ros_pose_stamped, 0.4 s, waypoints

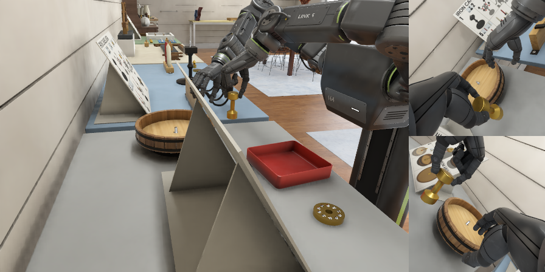R 549 -89 107, 27 21 -94, 74 58 34, 44, tips 13 11 105, 18 67 106, 4 67 105, -11 68 102, -23 70 92. L 505 27 151, 0 0 -100, -94 34 0, 15, tips 13 -20 104, 13 -56 106, 5 -38 53, -9 -36 47, -18 -36 42. Base. Camera 758 753 366, -22 -89 -41, -97 23 1
right_pose: {position: {x: 0.5488, y: -0.0893, z: 0.1073}, orientation: {x: 0.431, y: 0.886, z: 0.154, w: 0.075}}
right_gripper: {position: 0.0437}
right_thumb: {thumb_x: 0.0125, thumb_y: 0.0109, thumb_z: 0.1049}
right_index: {index_x: 0.0180, index_y: 0.0673, index_z: 0.1057}
right_middle: {middle_x: 0.0037, middle_y: 0.0671, middle_z: 0.1054}
right_ring: {ring_x: -0.0105, ring_y: 0.0676, ring_z: 0.1023}
right_little: {little_x: -0.0230, little_y: 0.0700, little_z: 0.0918}
left_pose: {position: {x: 0.5047, y: 0.0274, z: 0.1509}, orientation: {x: -0.573, y: 0.819, z: 0.000, w: 0.002}}
left_gripper: {position: 0.0145}
left_thumb: {thumb_x: 0.0135, thumb_y: -0.0199, thumb_z: 0.1043}
left_index: {index_x: 0.0130, index_y: -0.0563, index_z: 0.1056}
left_middle: {middle_x: 0.0052, middle_y: -0.0376, middle_z: 0.0530}
left_ring: {ring_x: -0.0089, ring_y: -0.0356, ring_z: 0.0466}
left_little: {little_x: -0.0185, little_y: -0.0356, little_z: 0.0423}
base: {forward: 0.0000, left: 0.0000, turn_left: 0.000}

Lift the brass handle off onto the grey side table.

right_pose: {position: {x: 0.5487, y: -0.0893, z: 0.1073}, orientation: {x: 0.431, y: 0.886, z: 0.154, w: 0.076}}
right_gripper: {position: 0.0439}
right_thumb: {thumb_x: 0.0119, thumb_y: 0.0110, thumb_z: 0.1045}
right_index: {index_x: 0.0180, index_y: 0.0677, index_z: 0.1052}
right_middle: {middle_x: 0.0037, middle_y: 0.0677, middle_z: 0.1051}
right_ring: {ring_x: -0.0105, ring_y: 0.0671, ring_z: 0.1023}
right_little: {little_x: -0.0230, little_y: 0.0699, little_z: 0.0918}
left_pose: {position: {x: 0.4830, y: 0.0314, z: 0.1164}, orientation: {x: -0.538, y: 0.843, z: 0.002, w: -0.002}}
left_gripper: {position: 0.0000}
left_thumb: {thumb_x: 0.0154, thumb_y: -0.0372, thumb_z: 0.0993}
left_index: {index_x: 0.0154, index_y: -0.0380, index_z: 0.0994}
left_middle: {middle_x: 0.0052, middle_y: -0.0377, middle_z: 0.0529}
left_ring: {ring_x: -0.0091, ring_y: -0.0358, ring_z: 0.0465}
left_little: {little_x: -0.0180, little_y: -0.0351, little_z: 0.0428}
base: {forward: -0.0001, left: -0.0001, turn_left: 0.000}
